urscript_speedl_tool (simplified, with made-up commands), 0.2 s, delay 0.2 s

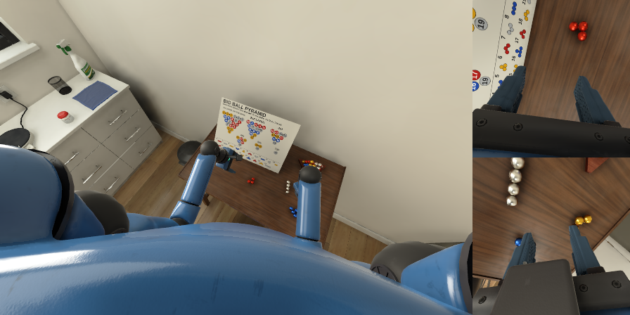R 323 809 242, 23 97 0, 94 -22 27, 50. L -5 784 383, 44 88 15, -36 32 -88, 68. Base. Head 9 62. Camera 903, 0 88 47, 100 0 0

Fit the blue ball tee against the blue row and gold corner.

right: speedl(in_tool([-0.055, -0.085, 0.080, 0.32, -0.57, -0.26]), a=5)
right: rq_move(121)
left: speedl(in_tool([0.000, 0.000, 0.000, 0.00, 0.00, 0.00]), a=5)
left: rq_move(71)
set_base([0.000, 0.000, 0.00])
set_head([0.00, 0.00])
